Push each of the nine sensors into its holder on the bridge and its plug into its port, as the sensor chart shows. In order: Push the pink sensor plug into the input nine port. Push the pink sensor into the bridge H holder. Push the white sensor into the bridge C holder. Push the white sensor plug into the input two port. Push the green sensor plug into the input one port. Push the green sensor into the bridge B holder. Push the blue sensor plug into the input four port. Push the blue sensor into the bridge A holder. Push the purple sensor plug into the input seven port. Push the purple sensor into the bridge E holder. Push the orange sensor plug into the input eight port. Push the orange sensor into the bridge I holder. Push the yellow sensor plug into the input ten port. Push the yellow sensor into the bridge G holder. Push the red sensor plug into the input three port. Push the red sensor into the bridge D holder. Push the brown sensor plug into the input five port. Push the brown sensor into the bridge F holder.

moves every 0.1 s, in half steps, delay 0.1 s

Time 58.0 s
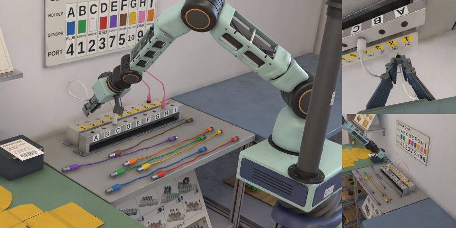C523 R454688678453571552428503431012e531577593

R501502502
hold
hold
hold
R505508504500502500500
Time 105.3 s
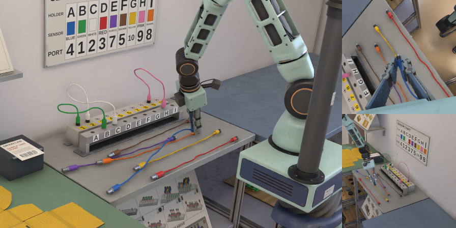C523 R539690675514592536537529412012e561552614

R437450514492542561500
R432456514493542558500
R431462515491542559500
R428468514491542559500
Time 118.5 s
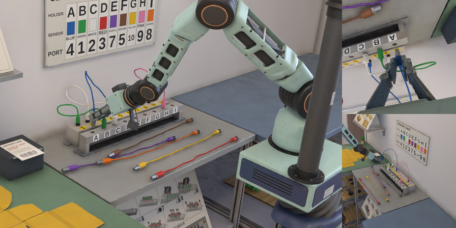C523 R463685658441561552433499425014e537572580

hold
hold
hold
R501508502
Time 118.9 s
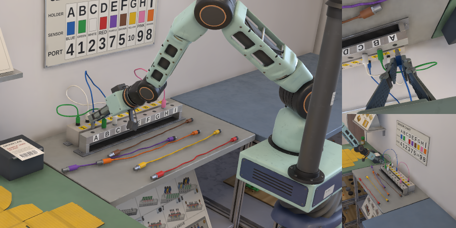C523 R462686658441562552434499425014e537572581

R502516504
R499518503
R498514501
R500512500
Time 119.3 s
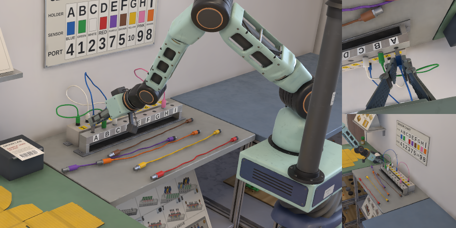C523 R462689658441562552434499425014e535574581

R502512499
R500514500
R500516500
R501516497499498498500
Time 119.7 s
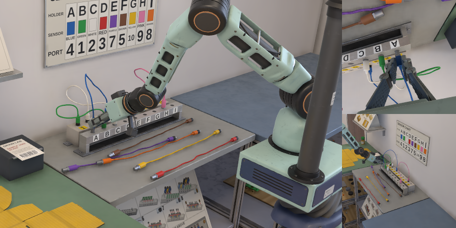C523 R462691659441561552433499425014e534576581

R501520497
R501520497
R503522496
R501528497
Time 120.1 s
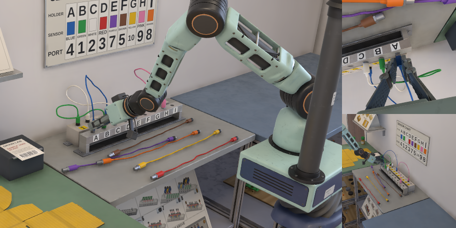C523 R463693659440560552434499425014e532578581

R501532497
hold
hold
R501514497
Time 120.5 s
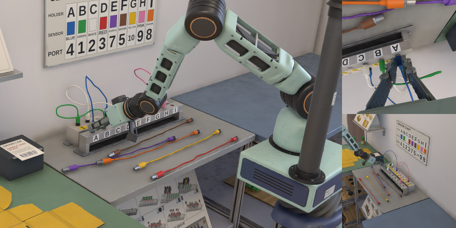C523 R462694659439560553434499425014e531579581

R502506499
R502500499
R502496499
hold
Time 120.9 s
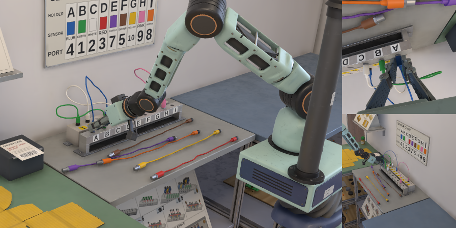C523 R462694659441562552434499425014e532578582

hold
hold
R500500500
hold
hold
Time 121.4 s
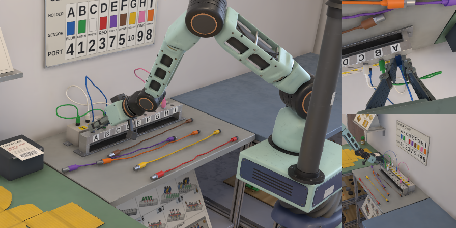C523 R462694659441562551434499425014e532578582

hold
R502500499500500500511
hold
hold
hold
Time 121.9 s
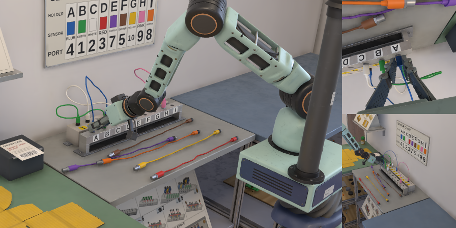C523 R463694659441562551434500425021e532578582

R502496499
R509488491
R518478483
R530468475
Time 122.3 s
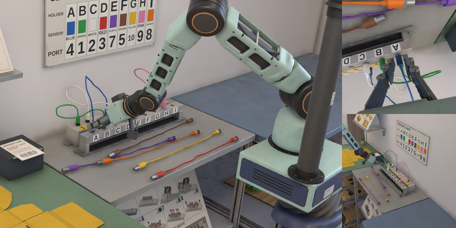C523 R463693658441562551434499425025e533576582

R534464470
R532468471
R523478479
R511488492
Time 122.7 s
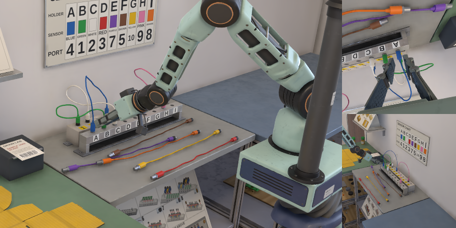C523 R470686652440562551434499425025e541569577

hold
hold
hold
R514494501500492484505
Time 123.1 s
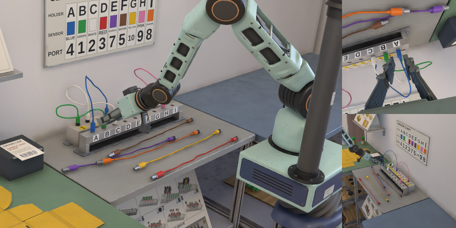C523 R472684651441562551434500425025e543567576

R532488505502482470500
R548488517500476462500
R554494528499474455500
R555498534499474453500
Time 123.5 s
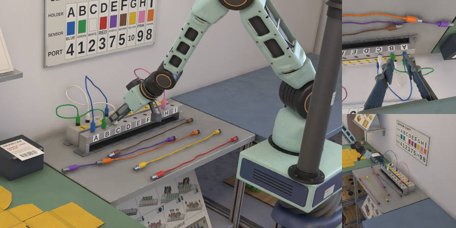C523 R479682653450575544447514416030e549560583

R553500535502474453500
R552504538500472454500
R550506539500472454500
R549506540500474454500
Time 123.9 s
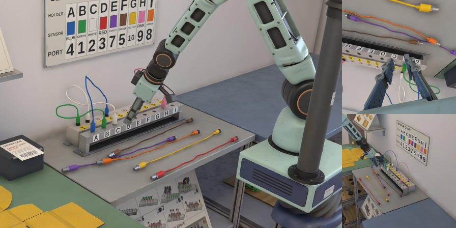C523 R491683661470588536473529408030e556553599

R547508536499474453500
R547512536499474453500
R545516537500474454500
R544516535500472454500
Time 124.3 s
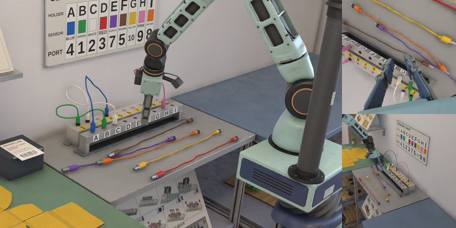C523 R502685670499594533507533406030e553556612

R544518535500472454500
R542522536502474453500
R541524534502474453500
R540528535502474453500
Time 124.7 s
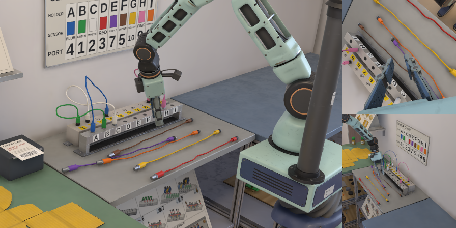C523 R511689677522591535534526410030e547562615

R539532534501472456500
R534538529501472456500
R527540524503474455500
R515536515502478462500
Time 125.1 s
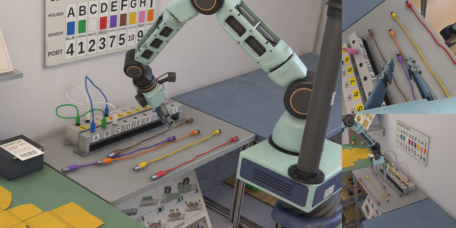C523 R519696684544580542558511419030e537573618

R508530507502482470500
R504516503500490484500
R500506500
hold
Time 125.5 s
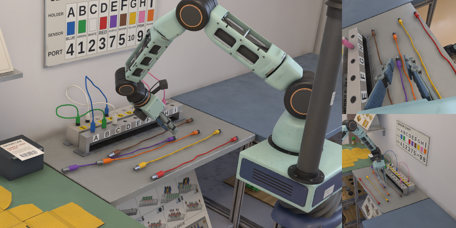C523 R520702685553570547567499426030e529584618

hold
R501514506500500500491
R503528514501500502500
R503532514
